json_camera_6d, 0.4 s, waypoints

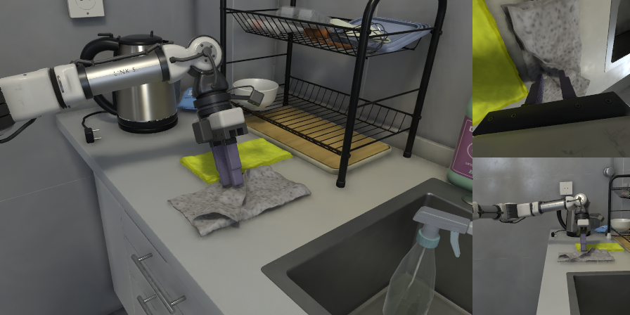R -9 38 702, 23 97 9, 51 -4 -86, 30. Camera 379, 1 -89 -45
{"arm": {"position": [-0.009, 0.038, 0.702], "rotation": [0.826, -0.243, 0.508, 0.513, -0.045, -0.857], "gripper": 0.030}}

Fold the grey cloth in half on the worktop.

{"arm": {"position": [-0.035, -0.005, 0.685], "rotation": [0.826, -0.243, 0.508, 0.557, 0.226, -0.799], "gripper": 0.070}}
